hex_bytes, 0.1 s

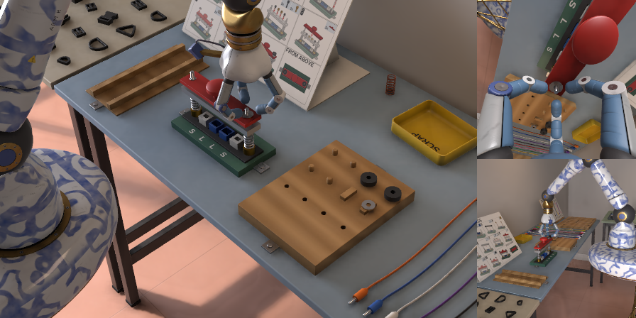R -22 867 1082, 0 100 0, 75 0 66, 31, tips 0 -23 132, 20 12 132, -20 11 133. Base. Camera 988, -3 67 74, 100 5 0

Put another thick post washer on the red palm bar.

7F7801766800800800C7B8007F3800800800800800800800800800800
